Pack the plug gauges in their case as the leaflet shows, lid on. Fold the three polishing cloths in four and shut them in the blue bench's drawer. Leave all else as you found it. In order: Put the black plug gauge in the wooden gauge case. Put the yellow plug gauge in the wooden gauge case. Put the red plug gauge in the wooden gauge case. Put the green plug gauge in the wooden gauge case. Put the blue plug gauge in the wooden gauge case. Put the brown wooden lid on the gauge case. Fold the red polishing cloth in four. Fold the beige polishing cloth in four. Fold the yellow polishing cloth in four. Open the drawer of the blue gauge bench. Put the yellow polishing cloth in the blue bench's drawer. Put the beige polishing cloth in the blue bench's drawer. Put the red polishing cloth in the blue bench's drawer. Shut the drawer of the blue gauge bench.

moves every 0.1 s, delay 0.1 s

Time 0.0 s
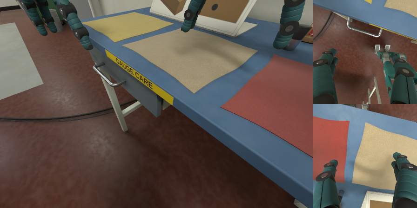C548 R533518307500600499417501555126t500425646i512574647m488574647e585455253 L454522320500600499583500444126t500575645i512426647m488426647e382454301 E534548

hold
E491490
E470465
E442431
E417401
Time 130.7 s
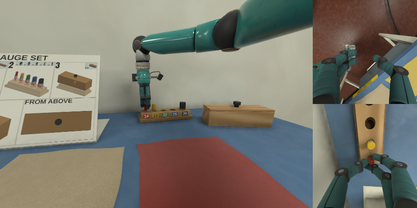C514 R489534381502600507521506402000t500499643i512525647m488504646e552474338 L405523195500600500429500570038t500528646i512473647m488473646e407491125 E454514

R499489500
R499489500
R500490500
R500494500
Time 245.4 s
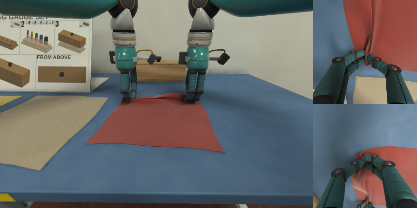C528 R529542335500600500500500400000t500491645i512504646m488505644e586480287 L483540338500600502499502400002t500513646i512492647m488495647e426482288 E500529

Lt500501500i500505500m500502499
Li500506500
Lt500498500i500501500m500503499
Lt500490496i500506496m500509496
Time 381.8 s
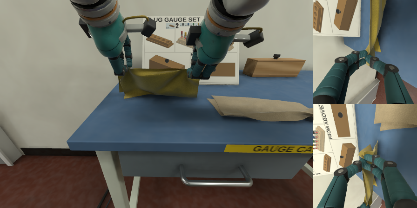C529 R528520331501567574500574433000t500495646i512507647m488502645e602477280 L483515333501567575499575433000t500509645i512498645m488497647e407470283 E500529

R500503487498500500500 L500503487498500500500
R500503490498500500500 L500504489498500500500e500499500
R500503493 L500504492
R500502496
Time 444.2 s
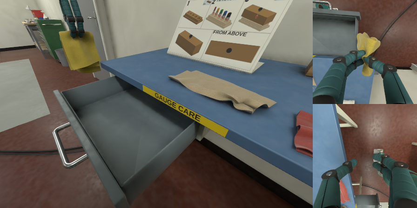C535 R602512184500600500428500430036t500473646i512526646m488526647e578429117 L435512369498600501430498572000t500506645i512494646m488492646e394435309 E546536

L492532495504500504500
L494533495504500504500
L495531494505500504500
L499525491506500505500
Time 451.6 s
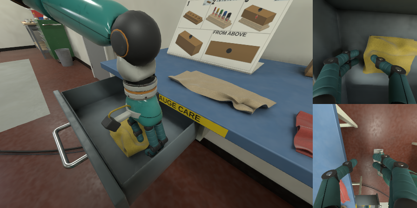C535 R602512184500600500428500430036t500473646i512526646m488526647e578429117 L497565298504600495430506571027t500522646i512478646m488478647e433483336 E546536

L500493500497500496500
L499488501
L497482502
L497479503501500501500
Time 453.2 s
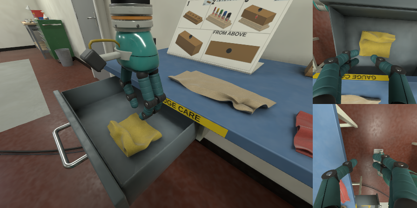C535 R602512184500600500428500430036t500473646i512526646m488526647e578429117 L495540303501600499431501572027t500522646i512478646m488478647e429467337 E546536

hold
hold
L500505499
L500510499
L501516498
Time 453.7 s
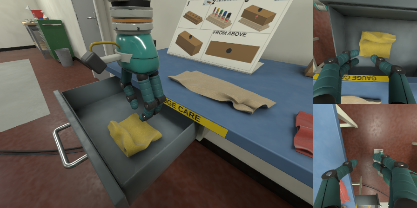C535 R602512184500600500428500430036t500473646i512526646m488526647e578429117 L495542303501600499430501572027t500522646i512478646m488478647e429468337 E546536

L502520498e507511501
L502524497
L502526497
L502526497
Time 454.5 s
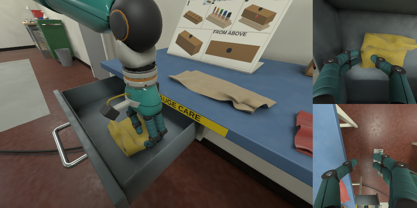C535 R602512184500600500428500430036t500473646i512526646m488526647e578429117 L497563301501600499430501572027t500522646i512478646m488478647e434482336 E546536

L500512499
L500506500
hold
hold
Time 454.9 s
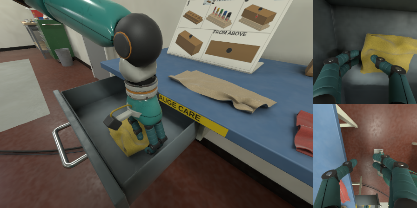C535 R602512184500600500428500430036t500473646i512526646m488526647e578429117 L497566301501600499430501572027t500522646i512478646m488478647e435484336 E546536

hold
L500501500
L500502500
L500502499
L500502500
L500502500
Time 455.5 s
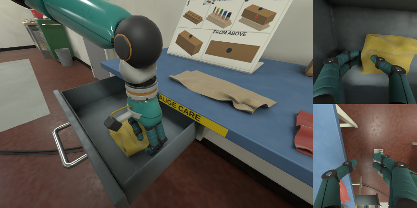C535 R602512184500600500428500430036t500473646i512526646m488526647e578429117 L497567300501600499430501572027t500522646i512478646m488478647e435485336 E546536

L500502500
L500502500
L500502500
L500502500
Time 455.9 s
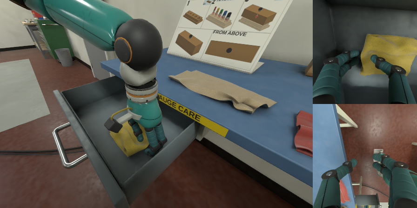C535 R602512184500600500428500430036t500473646i512526646m488526647e578429117 L497568300501600499430501572027t500522646i512478646m488478647e435485336 E546536

hold
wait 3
L500501500
L500502500
L500503500
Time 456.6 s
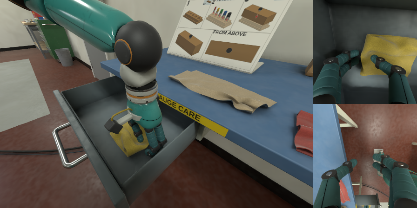C535 R602512184500600500428500430036t500473646i512526646m488526647e578429117 L497568300501600499430501572027t500522646i512478646m488478647e435486336 E546536

hold
hold
Lt500496500i500504500m500504500
Lt500495500m500505500
Lt500495500i500504500
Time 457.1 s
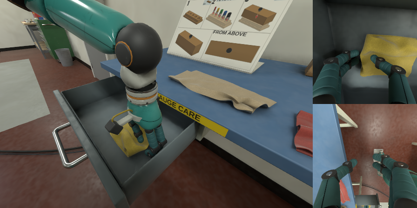C535 R602512184500600500428500430036t500473646i512526646m488526647e578429117 L497569301500600500430501572024t500521645i512480646m488480647e435486336 E546536

Lt500495500i500505500m500505500
L500502500t500496500m500505500
Lt500496500i500504500m500505500
Lt500496500i500505500m500505500
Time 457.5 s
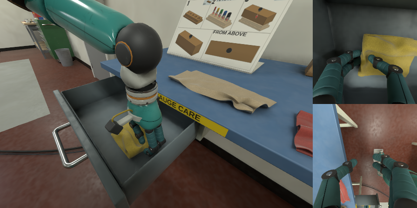C535 R602512184500600500428500430036t500473646i512526646m488526647e578429117 L497569301500600500430501572013t500515645i512485646m488485647e435486336 E546536

Lt500496500m500505500
L500502499t500496500i500505500m500505500
Lt500496500i500505500m500506499
Lt500501500i500505500m500507499
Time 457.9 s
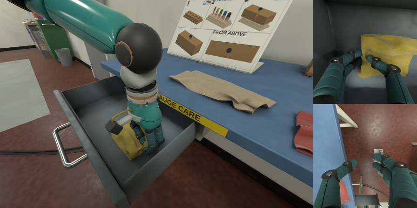C535 R602512184500600500428500430036t500473646i512526646m488526647e578429117 L497569300501600500430501572005t500512645i512489647m488489647e435486336 E546536

L500503500i500506500m500507499
Li500506499m500507499
L499502500i500507499m500507499
Li500507499m500508499
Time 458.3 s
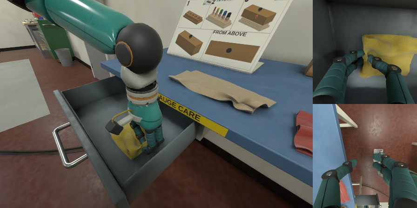C535 R602512184500600500428500430036t500473646i512526646m488526647e578429117 L497568300501600500430501572004t500514645i512493647m488493648e435486336 E546536

Lt500500501i500507499
Lt500492497i500507496m500507496
Lt500484493i500513493m500513493
Lt500477489i500517491m500518490
L500502500
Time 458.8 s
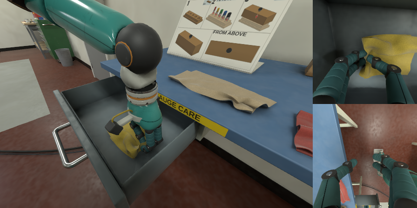C535 R602512184500600500428500430036t500473646i512526646m488526647e578429117 L497569300501600500430501572000t500512645i512497646m488497647e435486335 E546536

L500503500t500479490
hold
hold
L500502500
hold
L500503500
hold
hold
L500502500
hold
L500503500
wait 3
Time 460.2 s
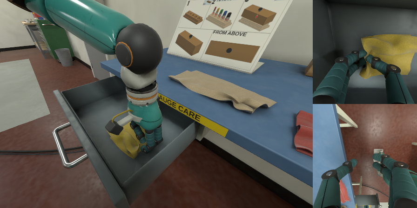C535 R602512184500600500428500430036t500473646i512526646m488526647e578429117 L497569300500600500430501572000t500511645i512497647m488497646e435486336 E546536

L498498502
L496495504
L494491506
L493486507i500517491
L492482508
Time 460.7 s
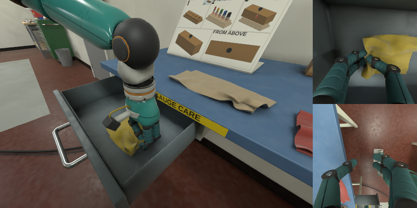C535 R602512184500600500428500430036t500473646i512526646m488526647e578429117 L495566302501600499430501572000t500511645i512497647m488498646e432481336 E546536

L492481508499500500500
L494480507498499499500
L496478506497499498500
L496476504496500497500
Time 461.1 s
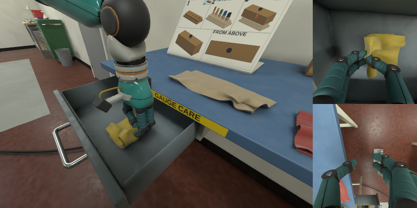C535 R602512184500600500428500430036t500473646i512526646m488526647e578429117 L492557306502600498430503571000t500511645i512497647m488498646e425473336 E546536

L497476504495500496500
L497476504494500495500
L497477503494500495500
L498480502494500495500
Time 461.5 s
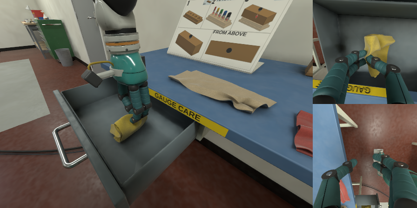C535 R602512184500600500428500430036t500473646i512526646m488526647e578429117 L491546307509599491430513571000t500511645i512497647m488498646e417462333 E546536

L499483501493500494500
L501485499492500493500
L502487497491500493500
L503488496491500492500
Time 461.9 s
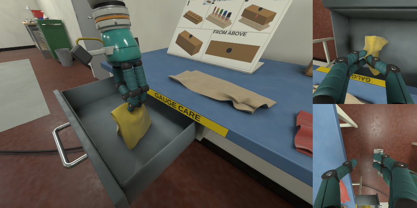C535 R602512184500600500428500430036t500473646i512526646m488526647e578429117 L491538307519596480433527569000t500511645i512497647m488498646e411455329 E546536

L504489495491500491500
L506491493491500491500
L506493493490500492500
L506497493490500492500
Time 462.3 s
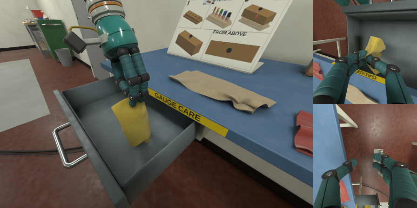C535 R602512184500600500428500430036t500473646i512526646m488526647e578429117 L494533305531590468437544564000t500511645i512497647m488498646e407451326 E546536

L507499492491500491500
L507501491491500491500
L507501491491500491500
L507502491492500492500
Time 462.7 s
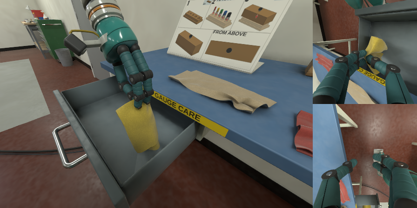C535 R602512184500600500428500430036t500473646i512526646m488526647e578429117 L497533301542580457444560557000t500511645i512497647m488498646e406452326 E546536

L506502491492500493500
L505501493494500495500
L505501495496500496500
hold
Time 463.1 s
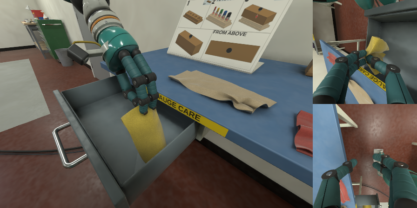C535 R602512184500600500428500430036t500473646i512526646m488526647e578429117 L500533298549571450450570551000t500511645i512497647m488498646e406455326 E546536

L500500499499500499500
hold
L500500500
hold
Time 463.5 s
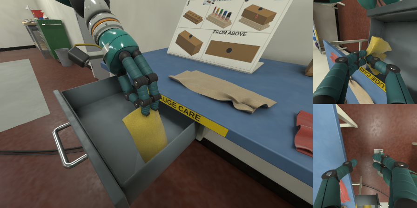C535 R602512184500600500428500430036t500473646i512526646m488526647e578429117 L500533297550570448451572550000t500511645i512497647m488498646e406455326 E546536

hold
hold
hold
hold
L500494500
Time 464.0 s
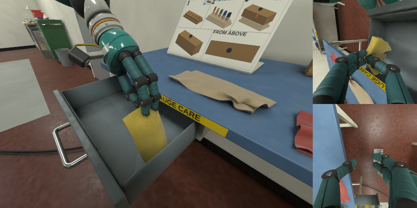C535 R602512184500600500428500430036t500473646i512526646m488526647e578429117 L500533297550570449451572550000t500511645i512497647m488498646e406455326 E546536

L501487500501500501500
L502481500
L502477500501500501500
L504475499502500501500
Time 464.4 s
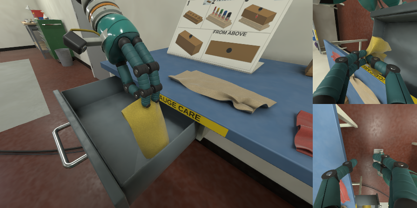C535 R602512184500600500428500430036t500473646i512526646m488526647e578429117 L501526298549571450450570551000t500511645i512497647m488498646e405451325 E546536

L505476498502500502500
L507480498
L508485496501500501500
L510490493501500501500
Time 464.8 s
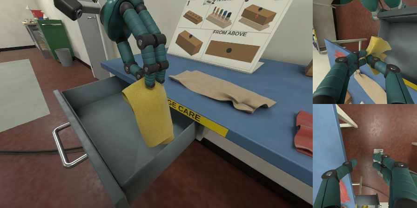C535 R602512184500600500428500430036t500473646i512526646m488526647e578429117 L504517296548573451449568552000t500511645i512497647m488498646e405448324 E546536

L513494490501500501500
L518497486502500501500
L521497482502500501500e521514515
L521498482502500501500e523512515
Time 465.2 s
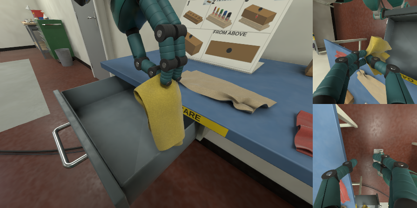C535 R602512184500600500428500430036t500473646i512526646m488526647e578428117 L511514290546575453448566554000t500511645i512497647m488498646e412452329 E546536

L519500483e524513513
L518505484502500501500e526514512
L515516484502500502500
L510519489502500502500
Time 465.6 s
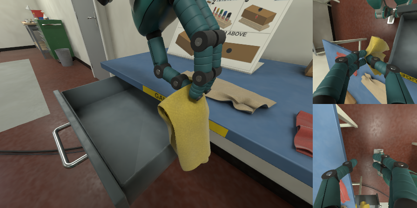C535 R602512184500600500428500430036t500473646i512526646m488526647e578429117 L518518282544577454446563556000t500511645i512497647m488498646e423460335 E546536

L504522493502499502500
L500524496503499502500
L497524498503500502500
L494520502502500502500
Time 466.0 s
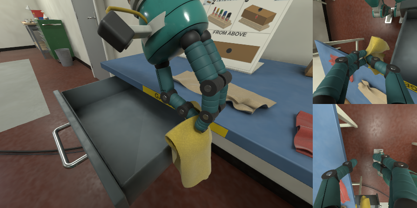C535 R602512184500600500428500430036t500473646i512526646m488526647e578429117 L519528280542580457444560558000t500511645i512497647m488498646e428466337 E546536

L490516507
L486513512
L482512515
L481511516
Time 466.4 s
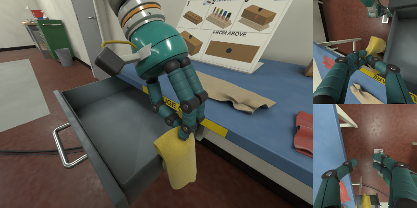C535 R602512184500600500428500430036t500473646i512526646m488526647e578429117 L513534285541581458443559558000t500511645i512497647m488498646e422466335 E546536

L482511515
L483513514500501501500
L484514514
L485515513
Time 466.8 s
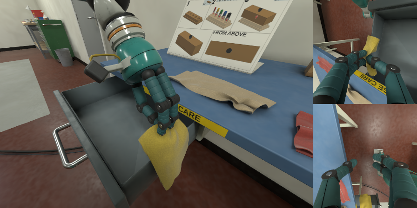C535 R602512184500600500428500430036t500473646i512526646m488526647e578429117 L506540292540581458443558558000t500511645i512497647m488498646e415463332 E546536

L486515513
L486515513
L486515513501500501500
L486516513
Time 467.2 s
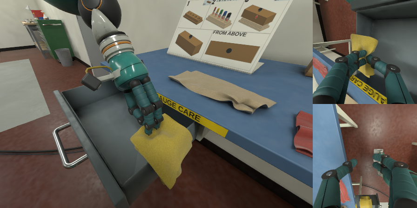C535 R602512184500600500428500430036t500473646i512526646m488526647e578429117 L500547297540582459443557559000t500511645i512497647m488498646e411463330 E546536

L486516513501500502500
L487515511502500502500
L490513510
L492510508501500501500
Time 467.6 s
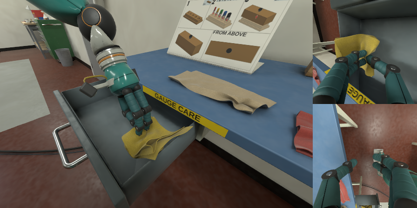C535 R602512184500600500428500430036t500473646i512526646m488526647e578429117 L494553303538584461442555560000t500511645i512497647m488498646e409463329 E546536

L494507506501500501500
L497504503
hold
hold
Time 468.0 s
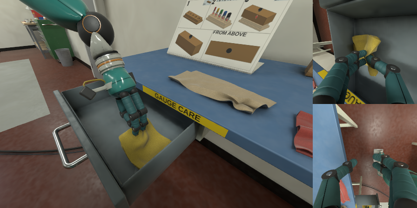C535 R602512184500600500428500430036t500473646i512526646m488526647e578429117 L493555304538584461441554561000t500511645i512497647m488498646e409464329 E546536

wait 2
L498502502
L496505503500500501500
L494509505501500501500
L493511507501500501500
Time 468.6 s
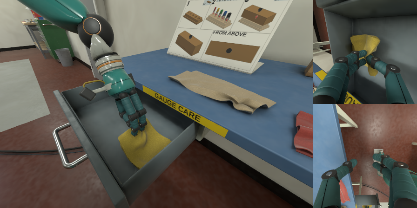C535 R602512184500600500428500430036t500473646i512526646m488526647e578429117 L491558306537585462441553561000t500511645i512497647m488498646e409464329 E546536

L491512509502500502500
L490512510502500502500
L490511510502500502500
L491510509503500503500e502499501
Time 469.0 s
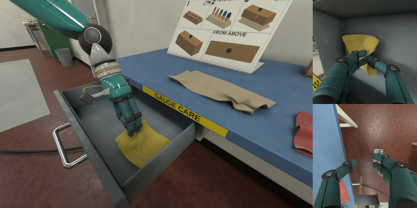C535 R602512184500600500428500430036t500473646i512526646m488526647e578429117 L487563310535587464439550562000t500511645i512497647m488498646e408465329 E546536

L493508507503500503500
L495505506
hold
hold
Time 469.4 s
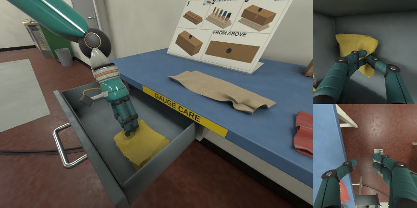C535 R602512184500600500428500430036t500473646i512526646m488526647e578429117 L485565312532588466438547563000t500511645i512497647m488498646e409465329 E546536

L500500500
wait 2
Lt500484492i500513493m500512493
Lt500497497i500498498m500497498
Lt500513500i500481500m500480500
Lt500519501i500480500m500476501
Lt500520502i500476501m500476501
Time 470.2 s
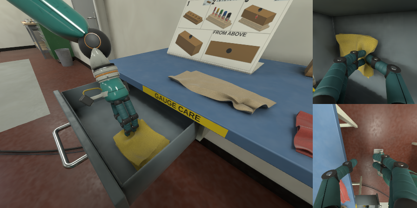C535 R602512184500600500428500430036t500473646i512526646m488526647e578429117 L485565312532588466438547563010t500516644i512488646m488489646e409465329 E546536

Lt500511501i500486500m500487500
Lt500504500i500493500
Lm500499500
hold
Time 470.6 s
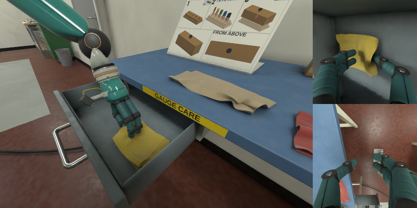C535 R602512184500600500428500430036t500473646i512526646m488526647e578429117 L485565312532588466438547563042t500530645i512471647m488471646e409465329 E546536

hold
L499500500501500501500
L499500501502500501500
L498500502503500502500
L497500503504500503500
